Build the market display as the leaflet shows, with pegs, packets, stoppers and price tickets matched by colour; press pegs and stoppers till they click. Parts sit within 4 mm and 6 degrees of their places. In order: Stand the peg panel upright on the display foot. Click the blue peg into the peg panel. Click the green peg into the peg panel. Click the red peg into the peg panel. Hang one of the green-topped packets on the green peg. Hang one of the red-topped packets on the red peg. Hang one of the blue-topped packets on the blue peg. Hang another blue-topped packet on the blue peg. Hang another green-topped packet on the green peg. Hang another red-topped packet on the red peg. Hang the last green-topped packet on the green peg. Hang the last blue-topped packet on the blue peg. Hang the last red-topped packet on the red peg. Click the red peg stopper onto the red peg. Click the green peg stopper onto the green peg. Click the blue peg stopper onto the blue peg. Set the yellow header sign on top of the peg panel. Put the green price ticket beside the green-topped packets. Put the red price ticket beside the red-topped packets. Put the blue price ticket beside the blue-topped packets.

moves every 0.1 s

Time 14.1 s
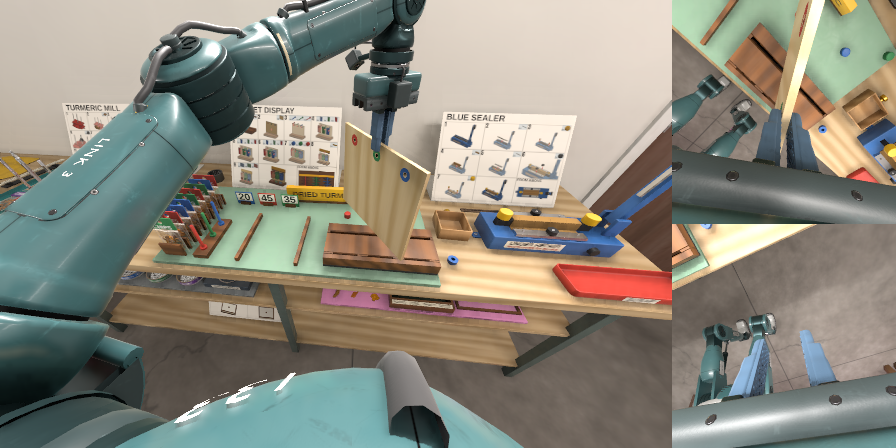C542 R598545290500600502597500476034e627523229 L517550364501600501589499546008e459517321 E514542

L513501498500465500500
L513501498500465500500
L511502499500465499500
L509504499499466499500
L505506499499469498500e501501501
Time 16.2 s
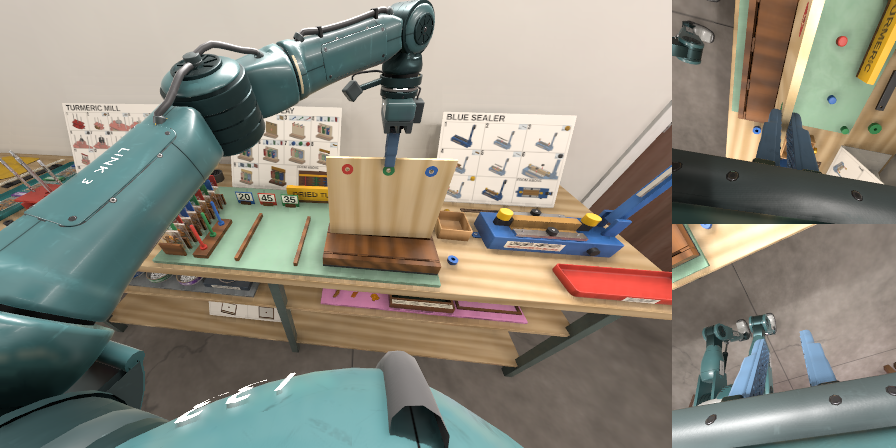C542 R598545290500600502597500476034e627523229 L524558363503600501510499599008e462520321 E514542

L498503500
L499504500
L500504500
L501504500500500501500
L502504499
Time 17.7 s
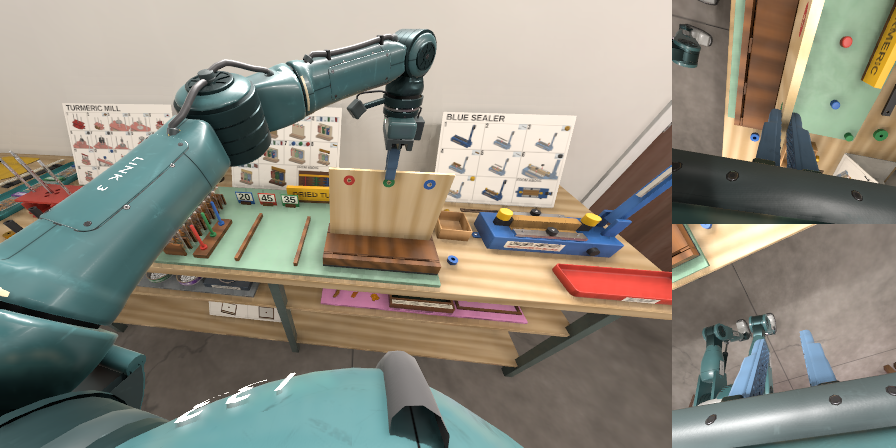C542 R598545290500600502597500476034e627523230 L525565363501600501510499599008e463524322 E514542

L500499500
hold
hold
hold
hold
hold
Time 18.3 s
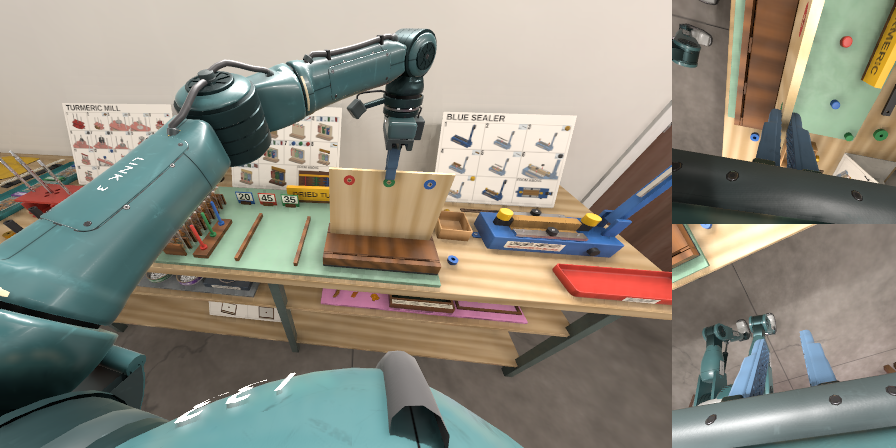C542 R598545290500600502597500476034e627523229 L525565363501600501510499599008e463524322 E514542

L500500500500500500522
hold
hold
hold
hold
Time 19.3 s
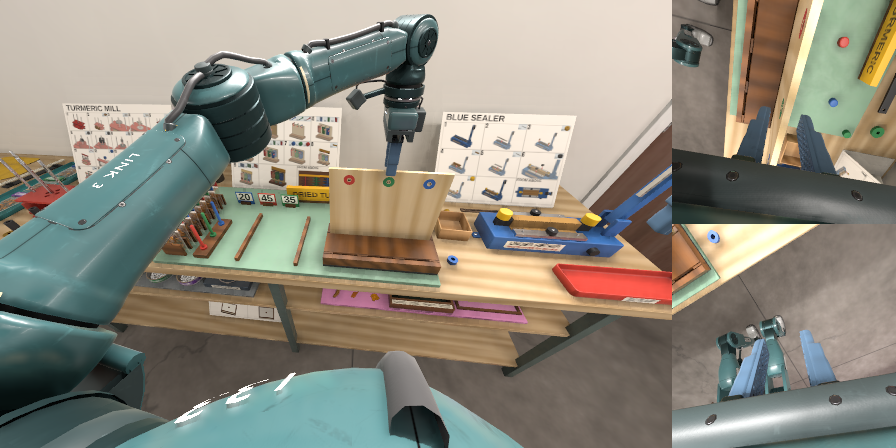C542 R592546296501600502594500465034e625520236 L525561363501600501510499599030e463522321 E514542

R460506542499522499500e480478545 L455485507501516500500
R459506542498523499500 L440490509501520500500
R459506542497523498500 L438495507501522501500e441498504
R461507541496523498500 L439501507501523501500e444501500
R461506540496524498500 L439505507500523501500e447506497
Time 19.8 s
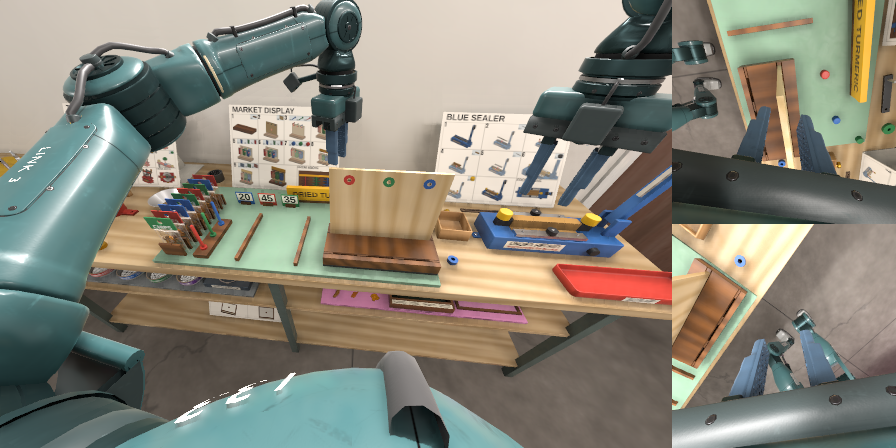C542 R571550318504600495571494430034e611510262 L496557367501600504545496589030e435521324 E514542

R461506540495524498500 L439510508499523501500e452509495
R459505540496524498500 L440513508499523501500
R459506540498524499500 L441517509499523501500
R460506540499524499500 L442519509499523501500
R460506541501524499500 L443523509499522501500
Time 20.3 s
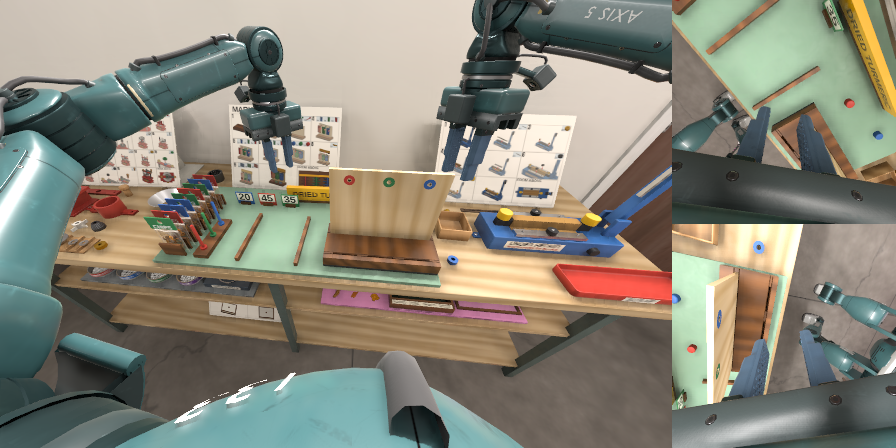C542 R547553342502599486529486405034e586509284 L460566372501600502581498559030e411528319 E514542

R460506542504523499500 L443525510499522501500
R461507541507522499500 L444526510499523501500e472511486
R462508540509521498500 L445526510499523501500e475509485
R470507532508516498500 L445526509500522501500
R479505522507511499500 L445526508500522500500
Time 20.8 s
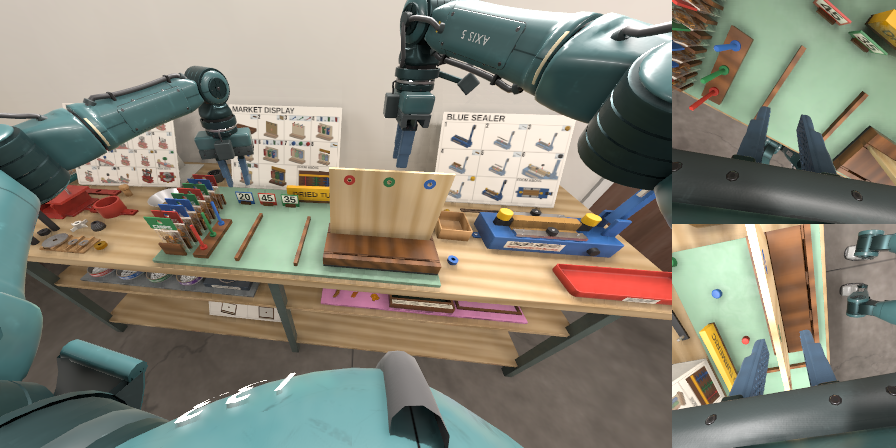C542 R528557361502600497493497400034e558514294 L430580377501600500598499521030e396534312 E514542

R490502512 L446525508500522500500
R497501505502502500500 L448525508500521500500
L457521507500517500500
L470515505501512500500
L484508503501506500500
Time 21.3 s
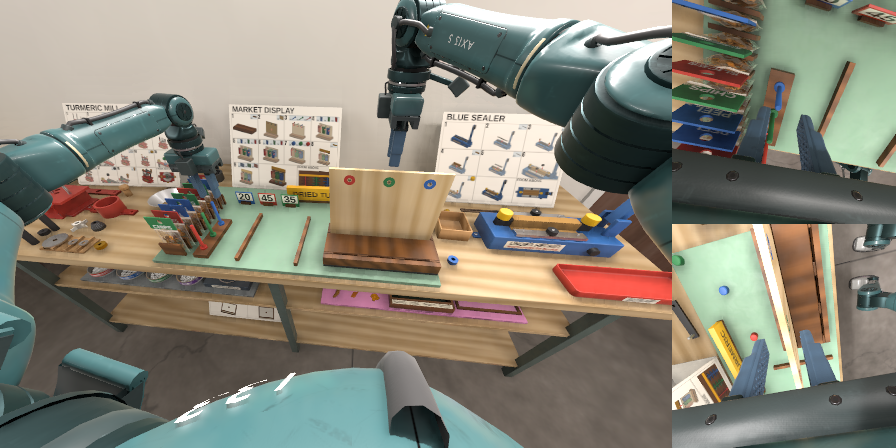C542 R526558363502600500490500401034e553516295 L407591380502600500600498491030e389540307 E514542

hold
hold
hold
hold
hold
R500509500 L500515500
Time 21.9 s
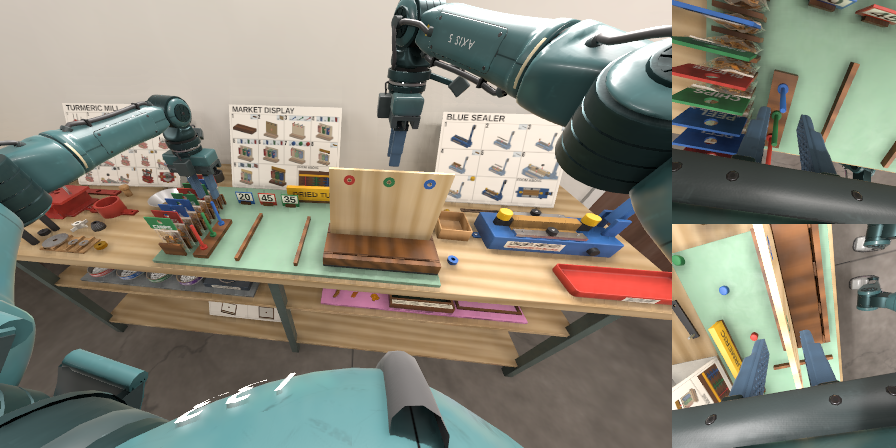C542 R526558363502600500490500401034e553516295 L407591380502600501600498490030e389540307 E514542

R500518500 L499529500e499507500
R500519501 L499533500e501507502
R500514500500500500465 L500528501500500500470
R500510499 L500520500
R501507500 L500513500
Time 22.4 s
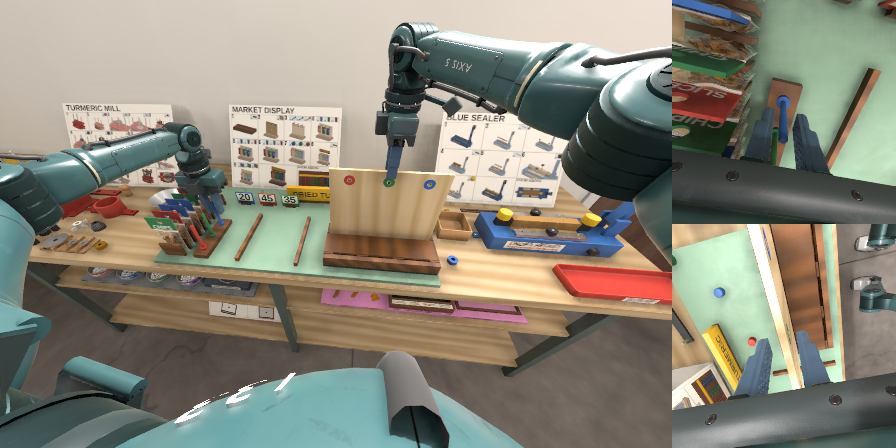C542 R526566363502600500490500401023e557518296 L407606381501600500600499490017e390544308 E514542

L500506500
hold
R499500500
hold
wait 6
L500496500
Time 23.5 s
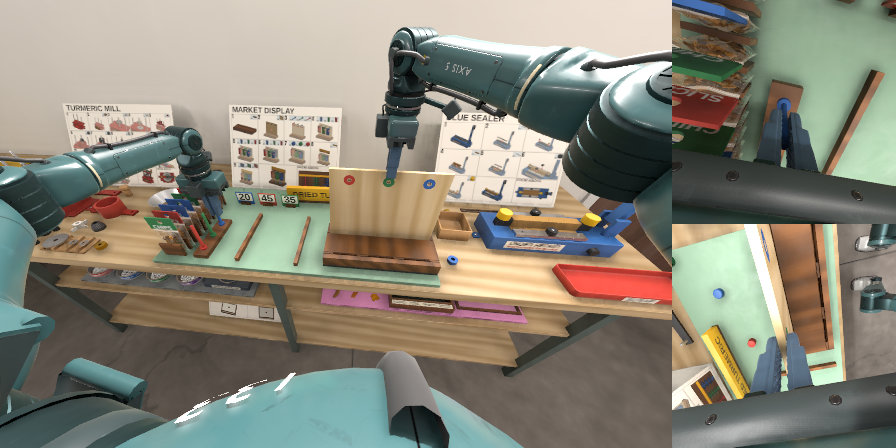C542 R526566363502600500490500401008e557518296 L407607381501600501600499490007e390545308 E514542

L501487500
L507473500503500500500
R499500500 L515464499507500499500
L525466495512500499500
L534473492515500498500
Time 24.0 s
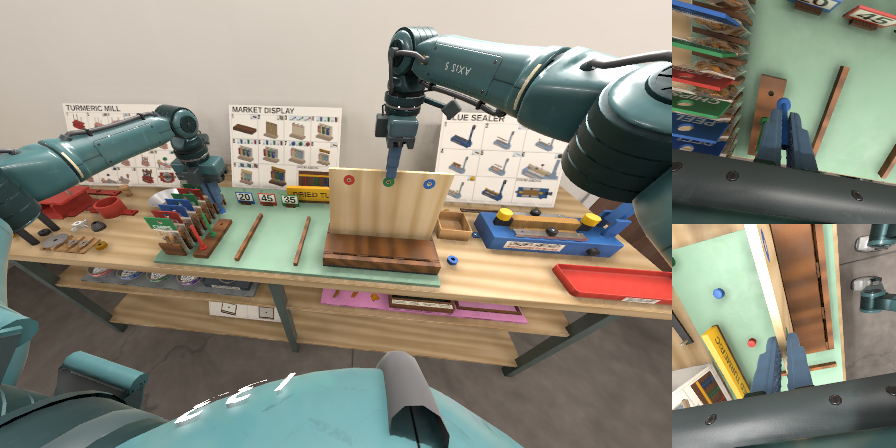C542 R526566363502600500490500401008e557518296 L413594380502599511599499490007e386541304 E514542

L541480486516500498500
L544487480516500498500e487495484
L545491477516500498500
L545493475516501498500
L545494474515501498500
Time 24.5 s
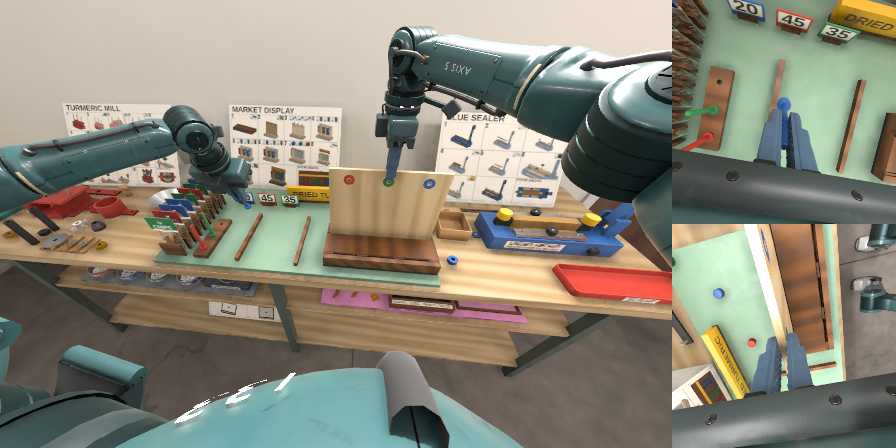C542 R526566363502600500490500401008e557518296 L436586369505591541599500490007e379540296 E514542

L545494474515500498500
L545493474515500498500
L544493474515500498500
L544492475515500498500
L545492475515500498500e525499527
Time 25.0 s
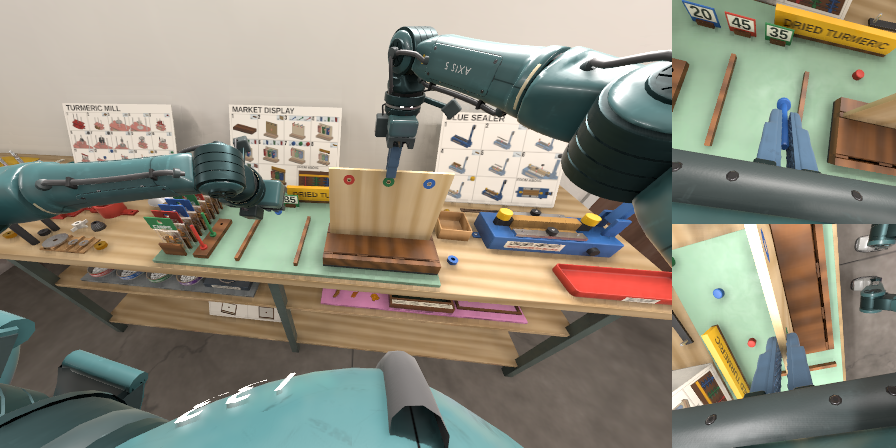C542 R526566363502600500490500401008e557518296 L460582355507576565599500489007e384541302 E514542

L546492478515500498500
L547492482516500498500
L549492485516500498500
L551492488515500498500e563505534
Re500496499 L552491492515500498500e567504528
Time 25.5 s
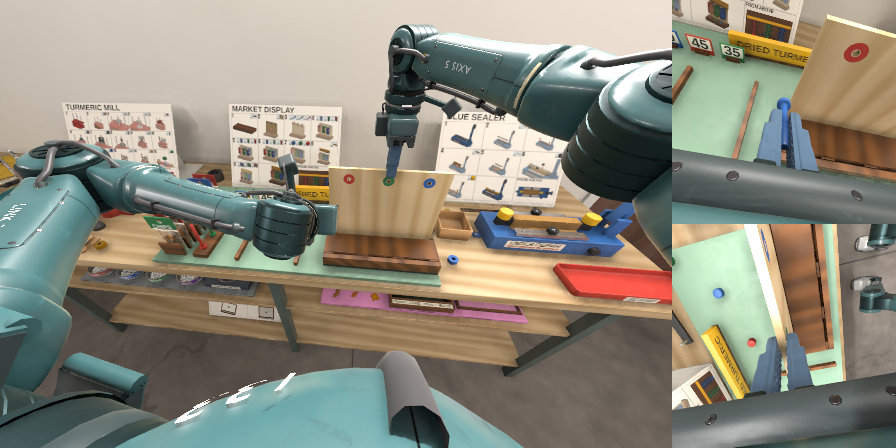C542 R526566363502600500490500401008e557518296 L487577345510553584599499489007e410542321 E514542

L553490495516500499500e569505520
L553491495516500499500e568505513
L552491495515501498500e563501506
L552490496515501498500
L552490497515500499500
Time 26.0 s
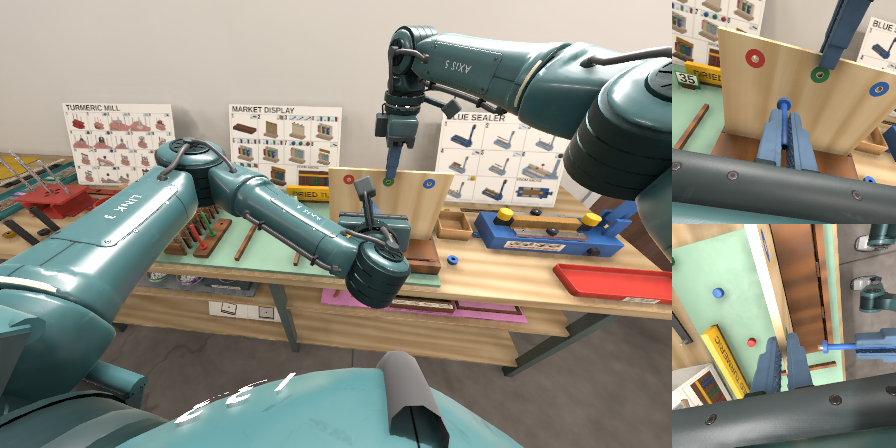C542 R526566363502600500490500401008e557518296 L515573342511526596599499489007e446544327 E514542

L551492498514500499500e553502492
L548493501513501499500e547500489
L545495504511501499500e540500488
L541497505509501499500e536500487
L531498505507501499500
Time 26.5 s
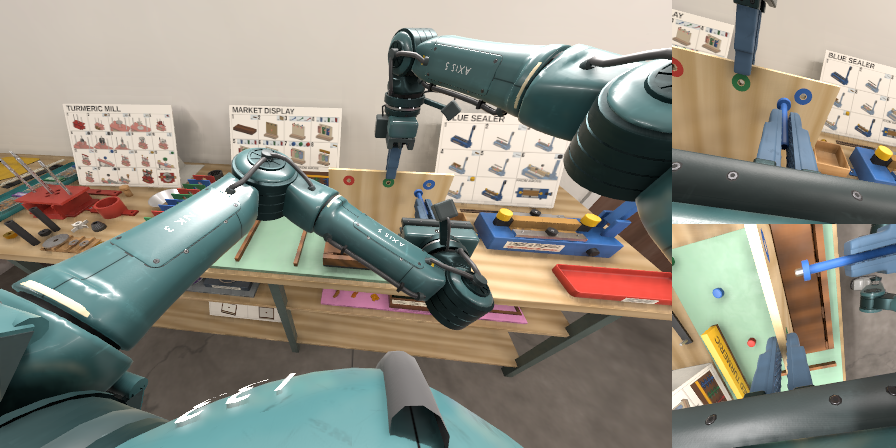C542 R526566363501600500490500401008e557518296 L541570343511504599599500489007e471545321 E514542

L520499504504501500500
L509500503
L502500501500500500500
L500500500
hold
hold
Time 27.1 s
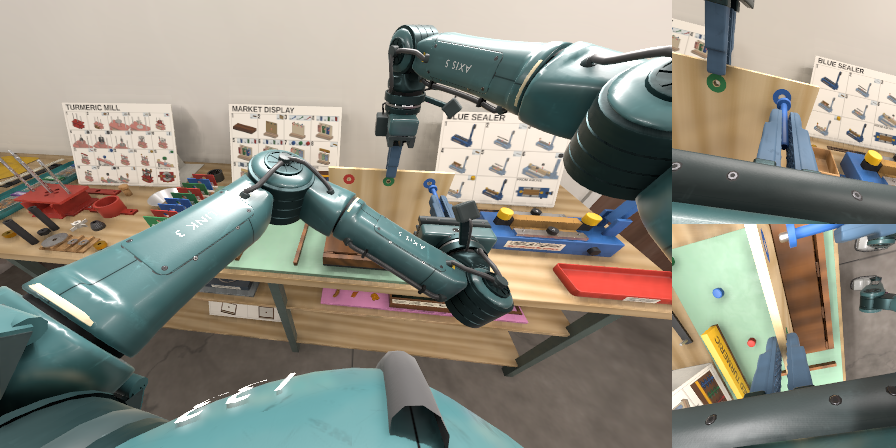C542 R526566363501600500490500401008e557518296 L546569344511500599599500489007e476545319 E514542

L499500502
L499500504
L499500505
L500500505
L500500506
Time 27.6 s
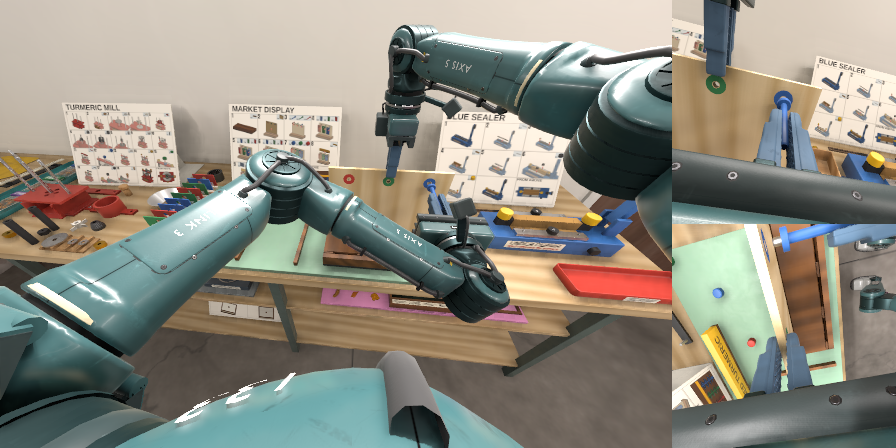C542 R526566363501600500490500401008e557518296 L546569346511500599599500489007e475545319 E514542

L500500506
L500500505
L500500505
L501501505
L501501506
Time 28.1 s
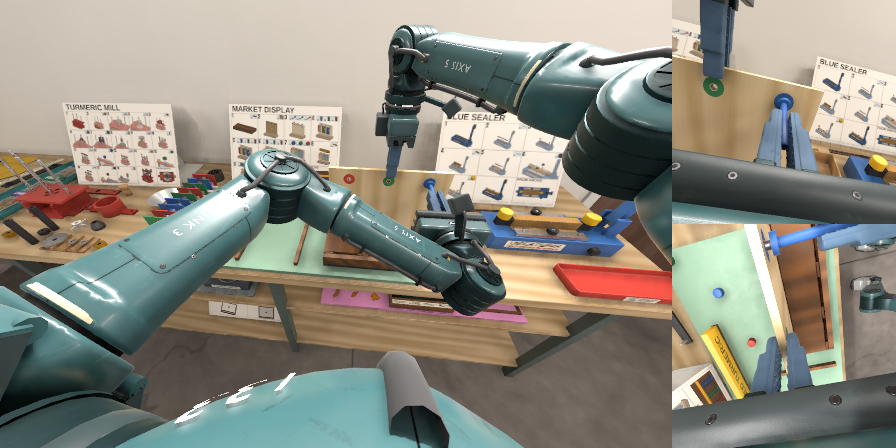C542 R526566363502600500490500401008e557518296 L546569348511500599599500489007e474546320 E514542

L501501508
L501501509
L501501509
L500501509
L500501509
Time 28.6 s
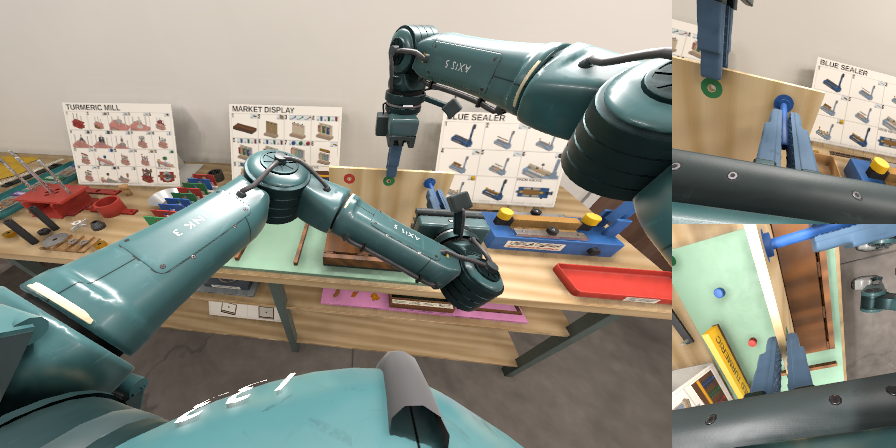C542 R526566363501600500489500401008e557518296 L546569350511499599599500489007e474546320 E514542

hold
R500500500 L500500500500500500500
hold
hold
hold
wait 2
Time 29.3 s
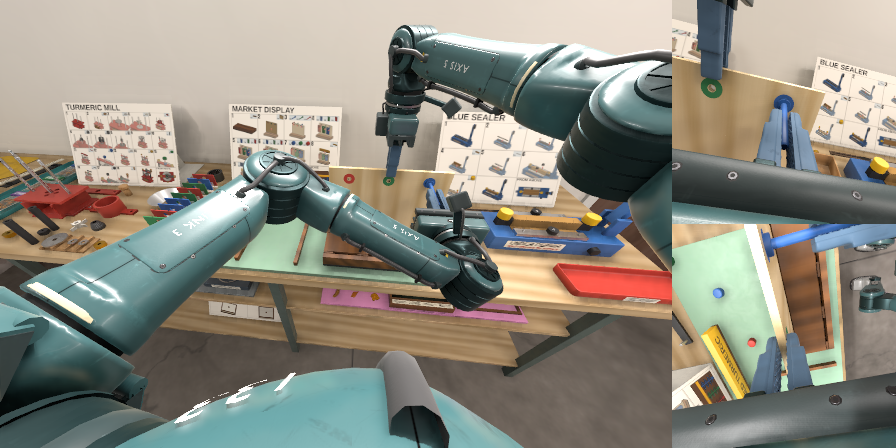C542 R526566363501600499490499401008e556518296 L546569350511499599599500489007e474546320 E514542

L500501501500500500523
hold
L500500500
hold
hold
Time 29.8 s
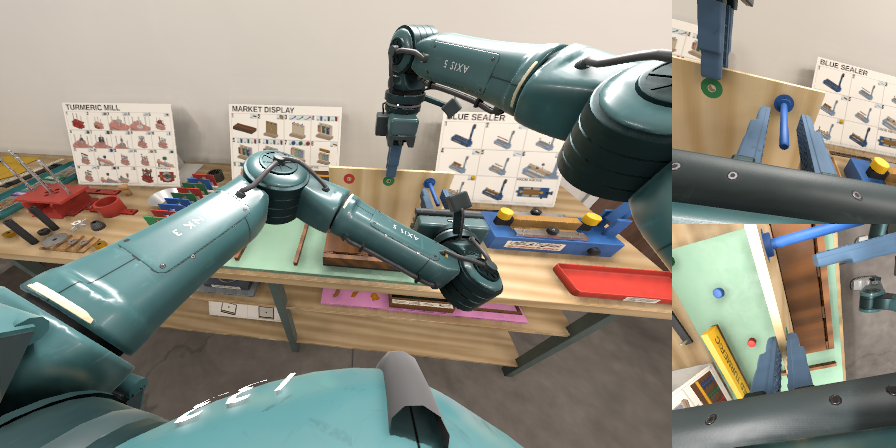C542 R526566363501600499490499401008e556518296 L546569350511499599599500489030e474546320 E514542

hold
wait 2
L500500494
L498501484
L498501478
L498500481
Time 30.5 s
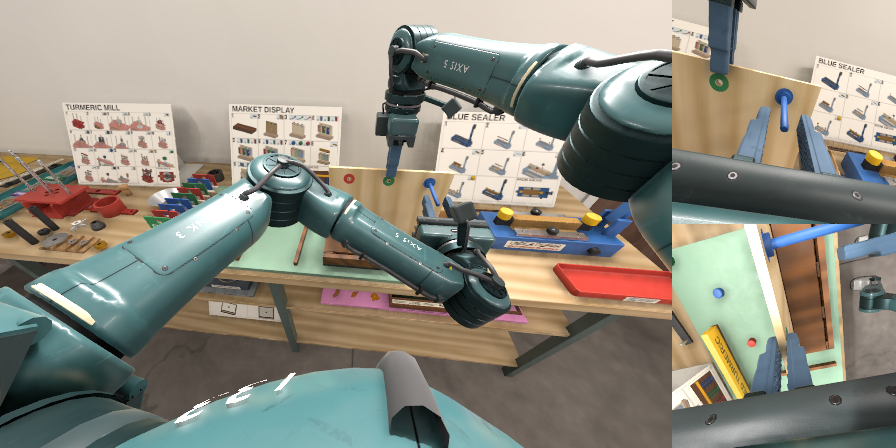C542 R526566363501600499490499401008e556518296 L546569344511500599599500489030e475547319 E514542

L498500485
L500500486500501500500e507493497
Re500501501 L505501483499503500500e521459489
L495501487498500501500e525431481
L470503494492499505500e501437490
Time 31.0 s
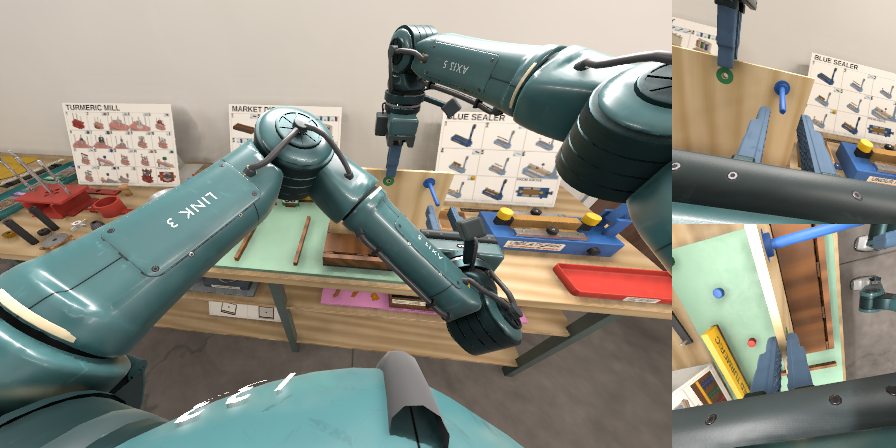C542 R526566363501600499490499401008e556518296 L545569336513500599599500487030e482532315 E514542

L450507500484500510500e467461509
L442510506480500511500e446477520
L441510512479500511500e435483520
L442510515479499510500e429486516
L442511516478498509500e427490509
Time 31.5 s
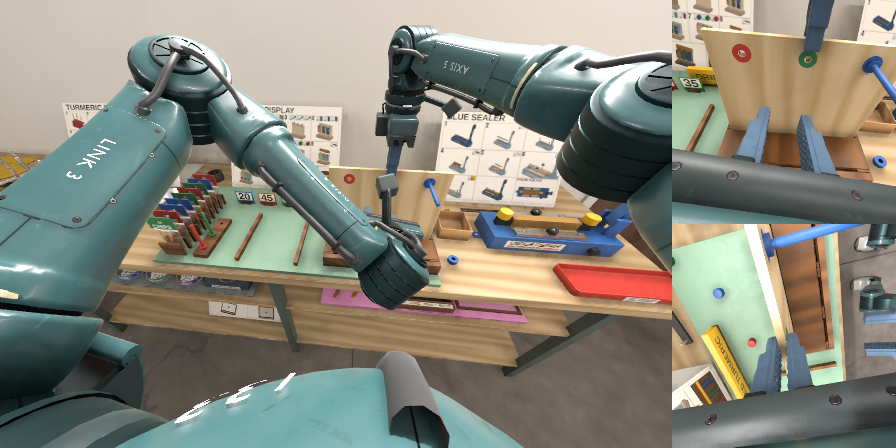C542 R526566363502600499490499401008e556518296 L513574340509539592598515484030e455517322 E514542

L443511517479497508500
L443511518479496506500
L442511517479495505500
L442510515480495504500
L443509514480494503500
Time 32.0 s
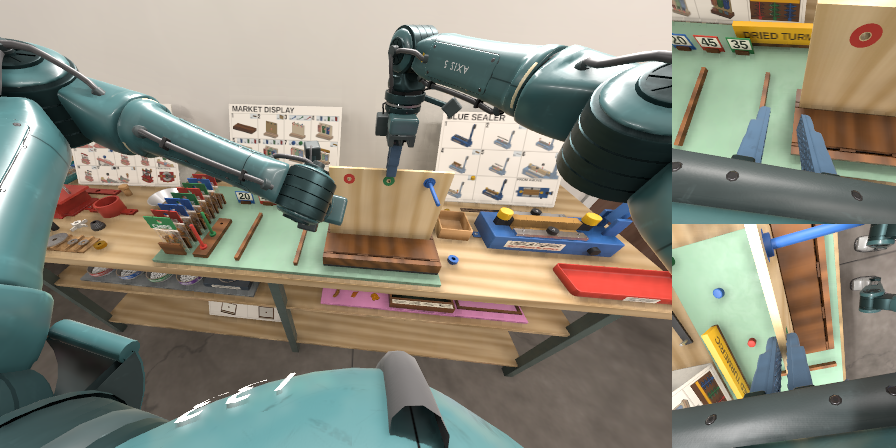C542 R526566363502600499490499401008e556518296 L481579349497571570597518485030e416517319 E514542

L443510514481494502500
L442510515482494501500e451510474
L442510515482494500500e457510473
L443509514482494499500e464513475
L444509513483495498500e469513476
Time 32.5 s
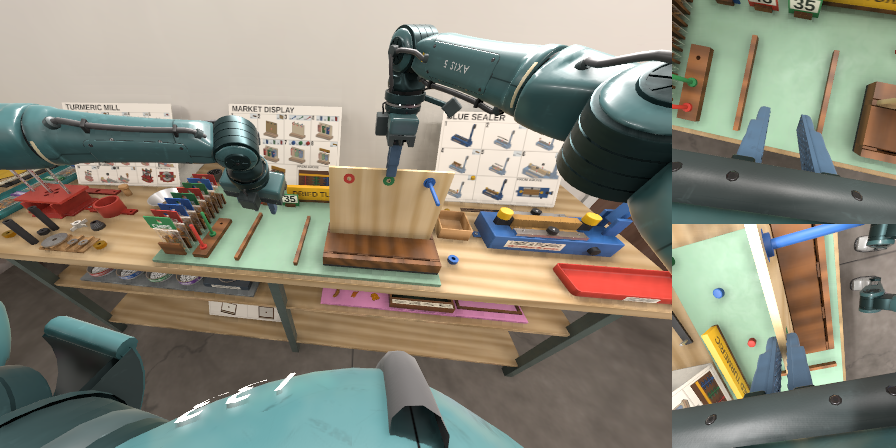C542 R526566363502600499490499401008e556518296 L450584357492591541599513490030e390523305 E514542

L444509513484496498500
L444507513484497497500
L444507513485498497500
L444507514486499497500
L446508514486500496500
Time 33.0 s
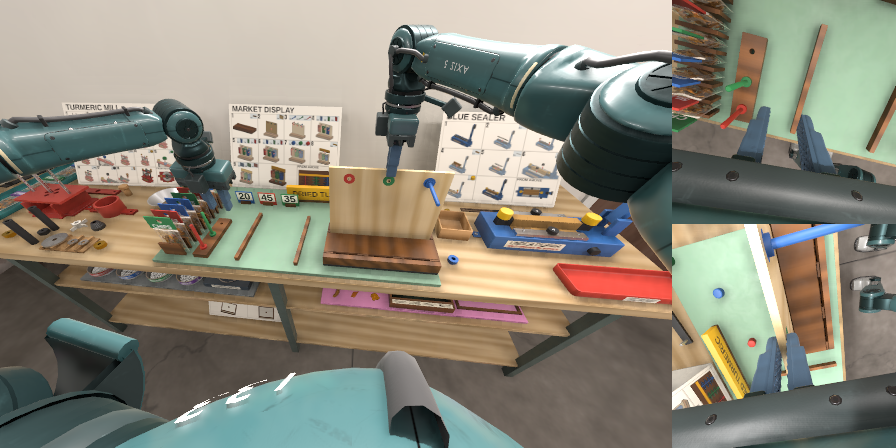C542 R526566363502600499490499401008e556518296 L420588365497599513600504492030e380530296 E514542

L451508512487501496500e501503502
L463505509491501498500e503498503
L476502507495501499500
L488501504
L496501501
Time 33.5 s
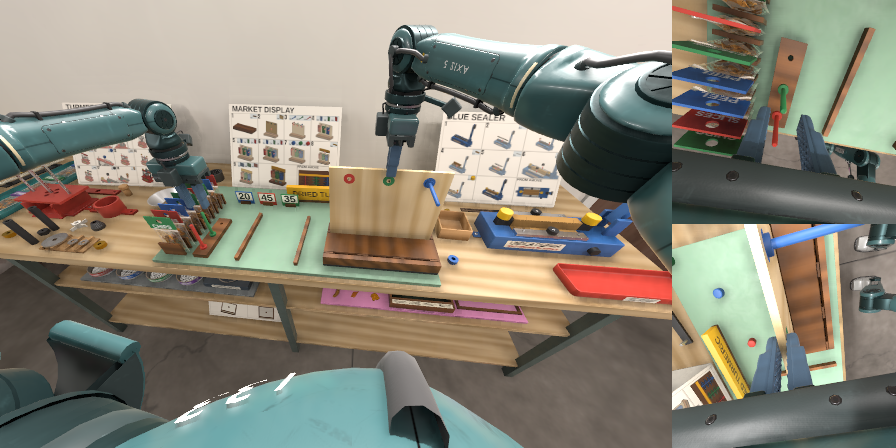C542 R526566363502600499490499401008e556518296 L405591368502600501599498490030e381531297 E514542

hold
L500500500500500500500
hold
hold
L500515500
L500529500
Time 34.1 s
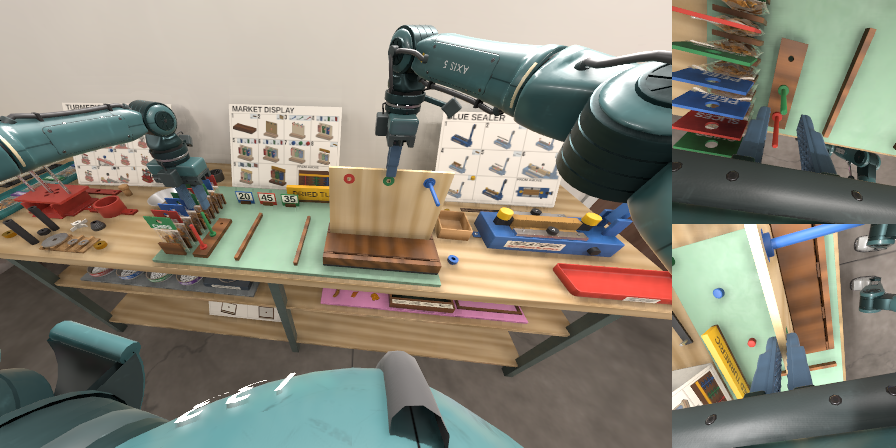C542 R526566363502600499490499401008e556518296 L405593368502600501599498490030e381532297 E514542

L499533499
L499528500500500500470
L500521500
L500514500
hold
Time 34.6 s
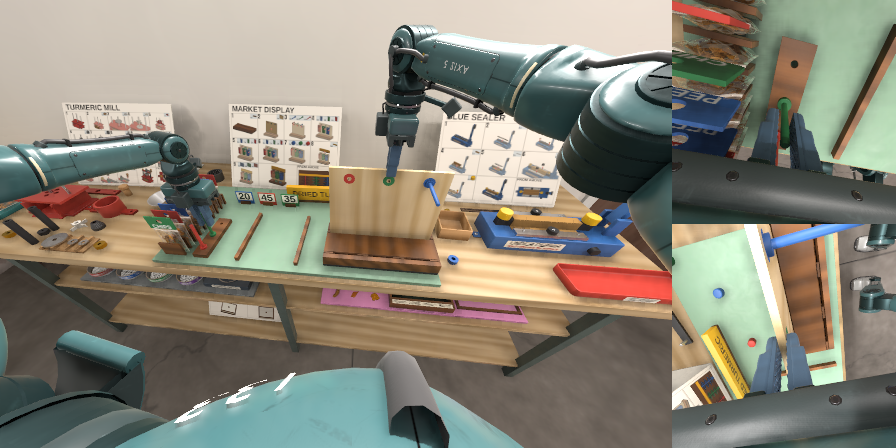C542 R526566363502600499490499401008e556518296 L405606368501600500599499490009e381536299 E514542

L500502500
hold
hold
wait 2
L500494500
L502485500
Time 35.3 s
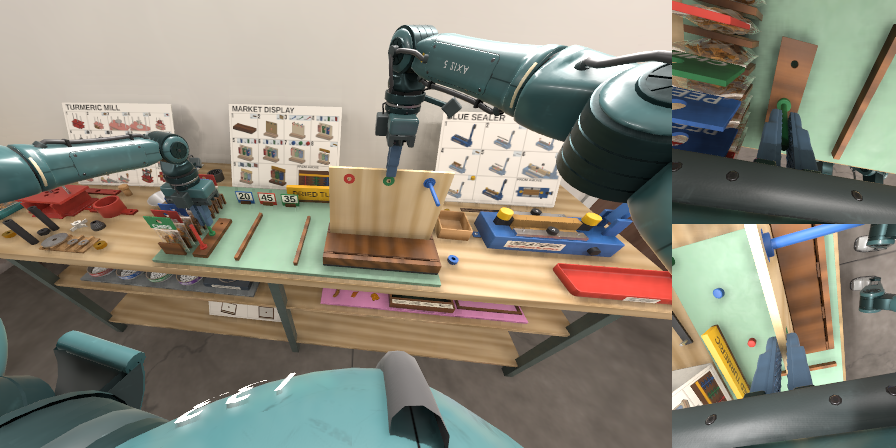C542 R526566363502600499490499401008e556518296 L405605368501600500599499490007e381535299 E514542

L508472500503500500500
L516464500507500500500e494488490
L527466498512500499500
L536472495516500498500
L541479491518500498500
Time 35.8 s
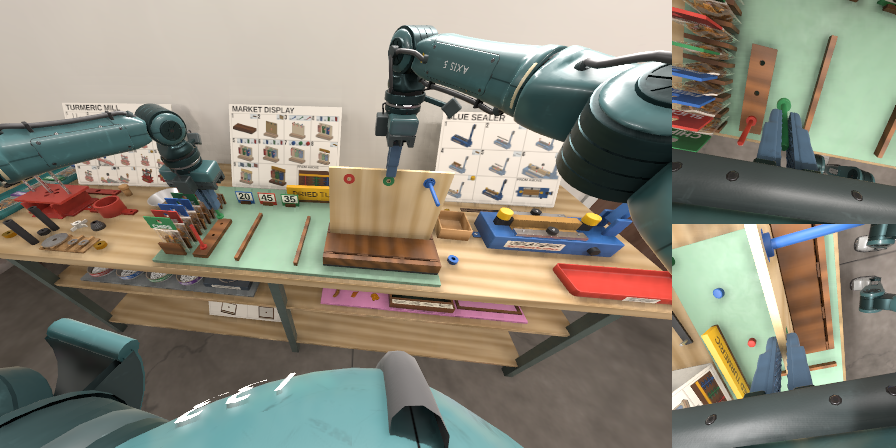C542 R526566363502600499490499401008e556518296 L418589367503598521599499490007e378532293 E514542

L544484489519500498500
L545489486519500497500
L546490485519501497500
L546491484518501498500e502497503
L547492484518500498500e508493511
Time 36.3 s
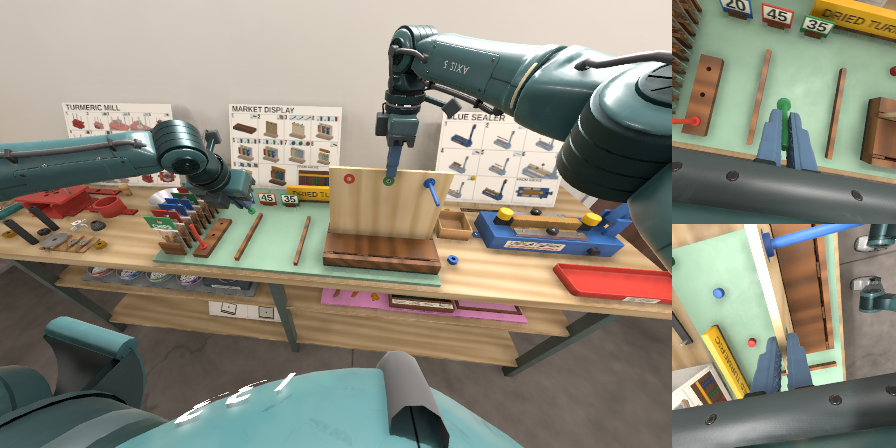C542 R526566363502600499490499401008e556518296 L443583358506584554599500489007e376533290 E514542

L547491484519500497500e513493517
L547490484519500497500e519491524
L546490484519500498500e529490532
L546490484519500498500e536491537
L547489486519500497500e548493541
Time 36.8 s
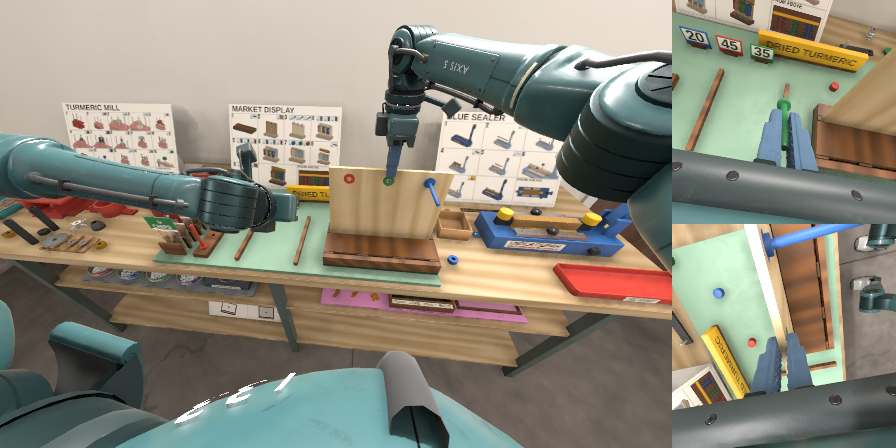C542 R526566363502600499490499401008e556518296 L466578350509562578599500489007e389528305 E514542

L548489488519500498500e558495543
L548489490519500498500e566499539
L549490492519500498500e569503533
L549490494518500498500e573506524
L550490495518500498500e573507516
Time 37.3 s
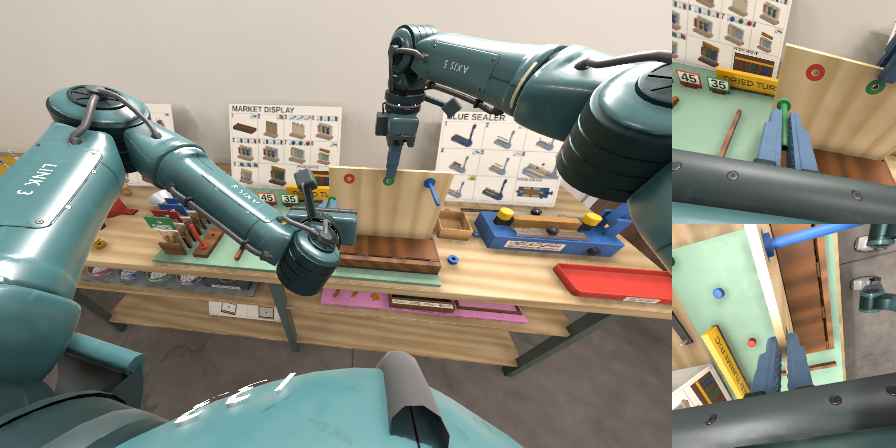C542 R526566363502600499490499401008e556518296 L492573345510531594599500489007e424528324 E514542

L550491498517500498500e567507509
L549493500516500498500e560509503
L546494503514501499500e551508498
L541496506511501499500e540506496
L532497506507501499500e528505496
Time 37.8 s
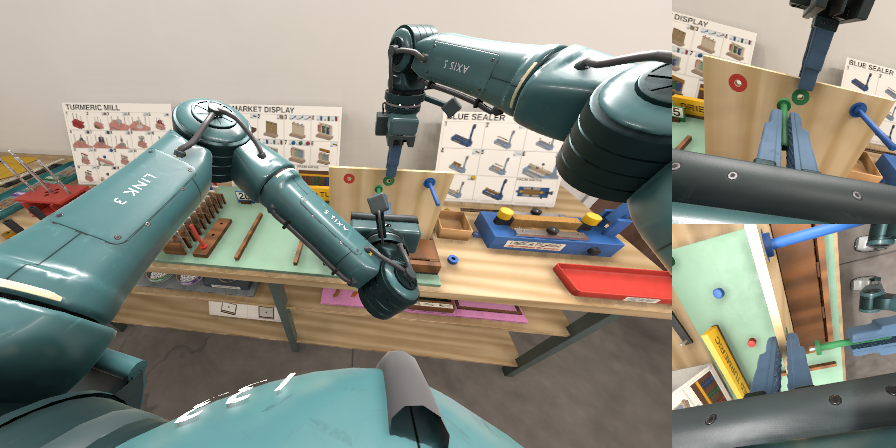C542 R526566363502600499490499401008e556518296 L519569346511503599599500489007e455532325 E514542

L521499504504500500500e520503496
L510500502502500500500e509501498
L503500501
hold
hold
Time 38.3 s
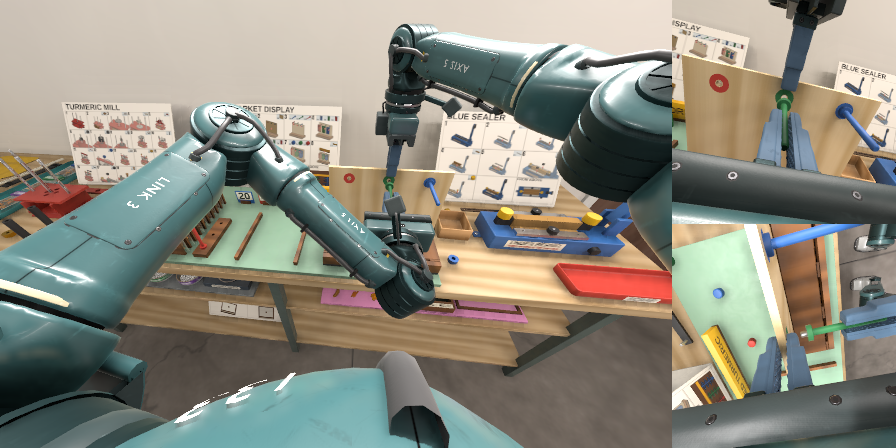C542 R526566363502600499490499401008e556518296 L523568347511500599599500489007e460533324 E514542

hold
L500500502
L500500504
L501500505
L501499506
L501499506
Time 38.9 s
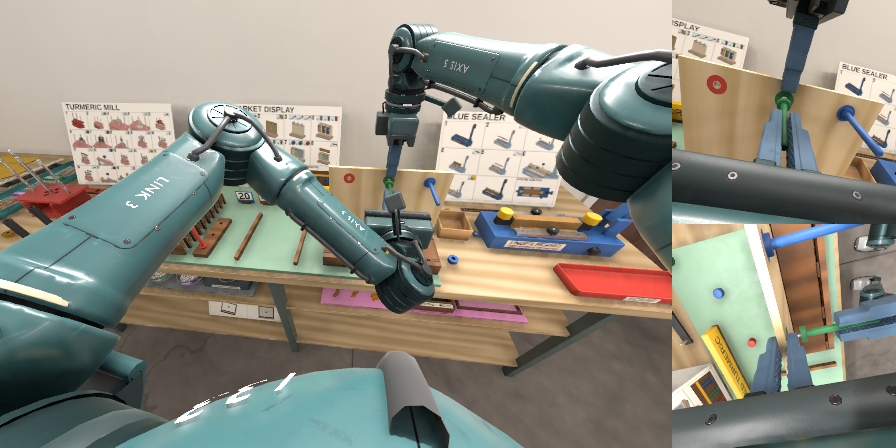C542 R526566363502600499490499401008e556518296 L523568349511500599599500489007e459532324 E514542

L501500505
L501500505
L500500505
L500500505
L501500507
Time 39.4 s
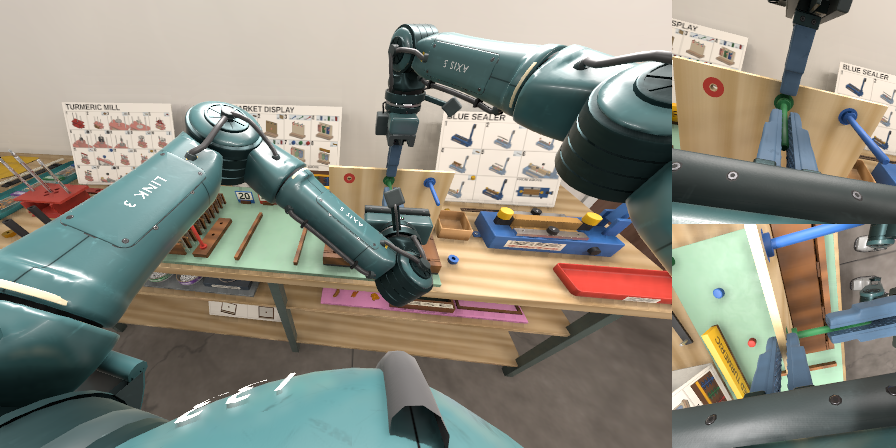C542 R526566364502600499490499401008e556518296 L524568351511500599599500489007e459532325 E514542

R500500500 L501500508
L501500508
L501500509
L500500510
L500500509
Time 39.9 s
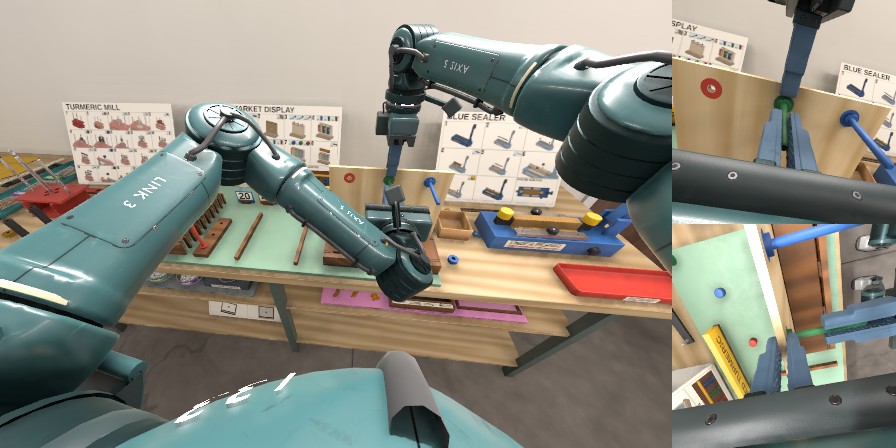C542 R526566364502600500489500401008e556518296 L524568353511500599599500489007e458533325 E514542

R500500500 L500500500
hold
hold
hold
hold
hold
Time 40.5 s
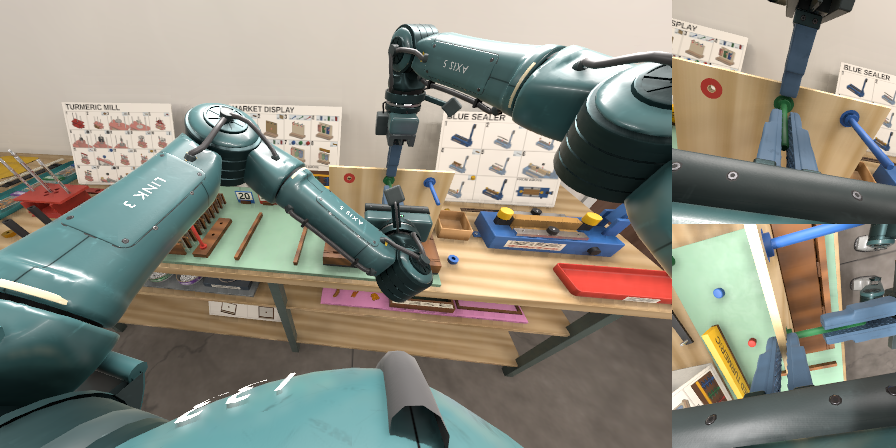C542 R526566364501600499490499401008e555519296 L524568352511500599599500489007e458533325 E514542

L500500501500500500523
hold
hold
hold
hold
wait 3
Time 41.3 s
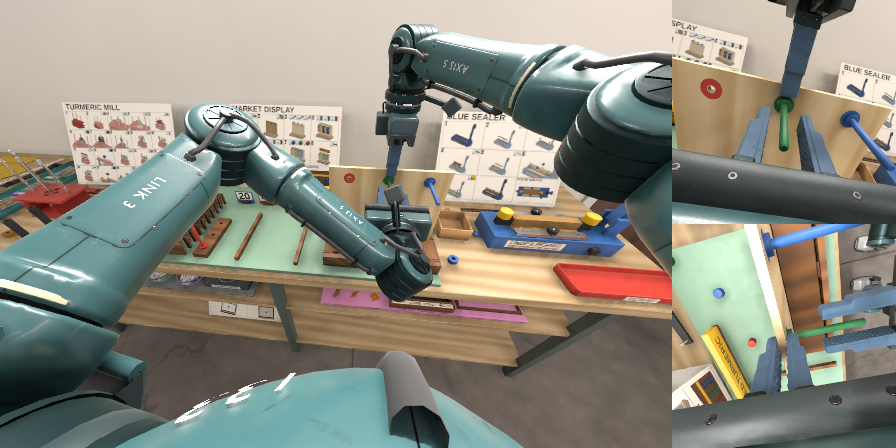C542 R526566364501600499490499401008e555518296 L524568353511500599599500489030e458533325 E514542

L500500495500501500500
L499500484500504500500
L499500473500507500500
L499500467500508500500e503497499
L488503471496507502500e494494500
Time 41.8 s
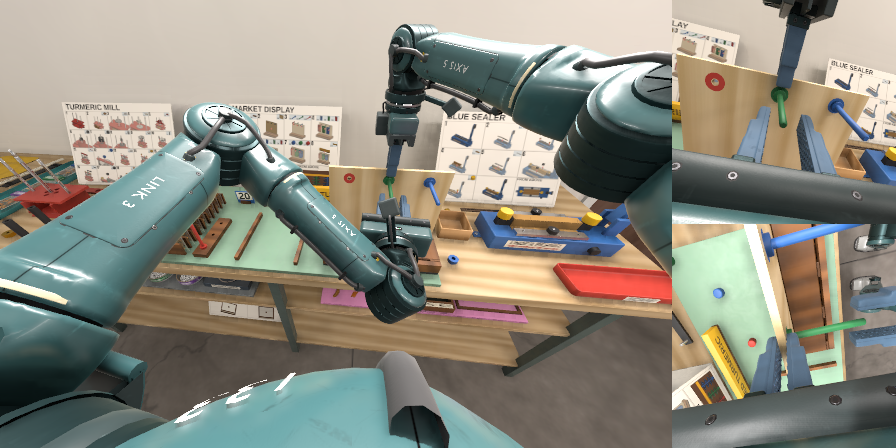C542 R526566364501600499490499401008e556519296 L523568342519500598598500481030e458533325 E514542

L466509486488502507500e467492505
L447514501481498510500e444491505
L440515510477496511500e430489500
L439515513476494510500e427489493
L439515513477493509500e427491486
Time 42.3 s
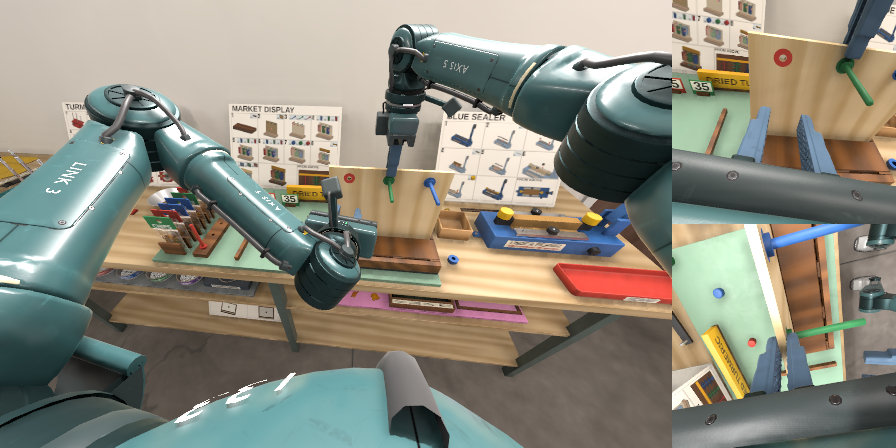C542 R526566364501600499490499401008e556518296 L501574341516531594598508480030e429527325 E514542

L440515513477492509500e430493480
L440514513476491508500e436496474
L441513512476491506500e440498469
L440513511477491504500e448504467
L440513510477491503500e453507466
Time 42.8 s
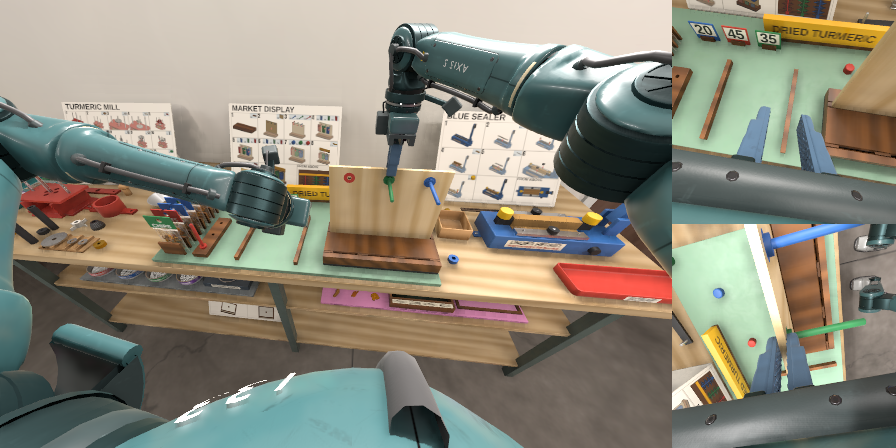C542 R526565364501600499490499401008e555518296 L468581348497569572598515490030e395526310 E514542

L441512510477492502500e460510467
L441511509478493500500e465512467
L441509507479495498500e471511468
L441508506479497497500
L442507506480499497500
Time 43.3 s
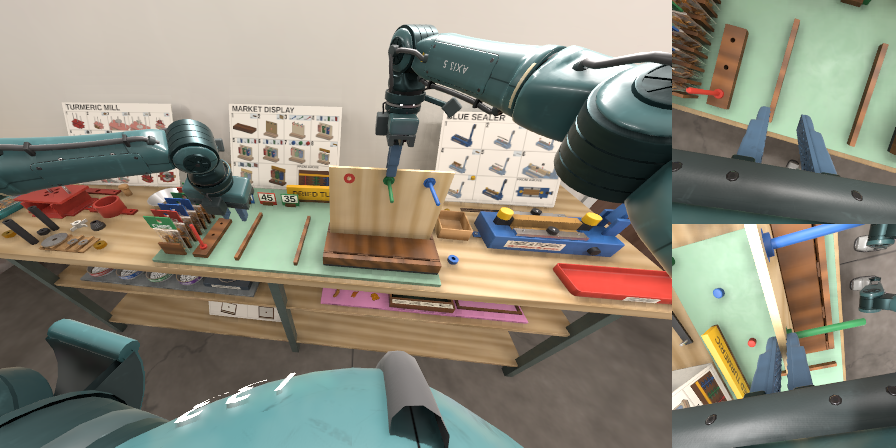C542 R526566364501600499490499401008e556519296 L433587353491594533599511496030e377532292 E514542

L444506505481500496500
L445506504481502495500
L452505503484504495500
L465504502488504496500
L479502501493502498500
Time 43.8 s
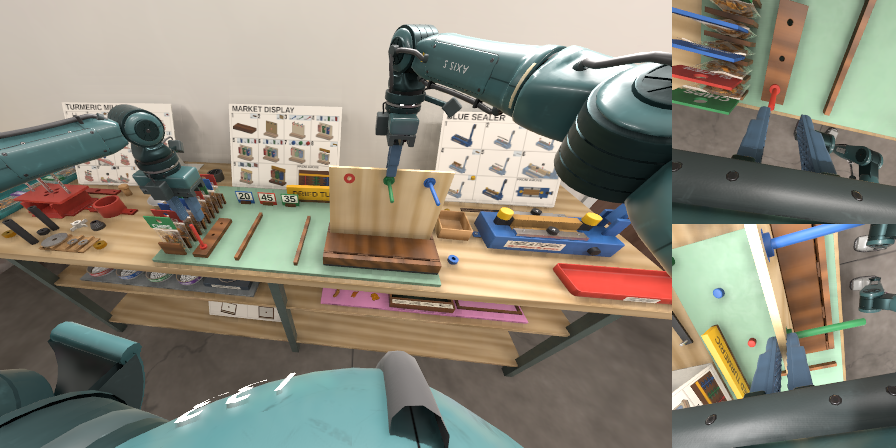C542 R526566364501600499490499401008e556519296 L408590355501600505600500491030e373536287 E514542

L491501501
hold
L500500500
hold
L500507501
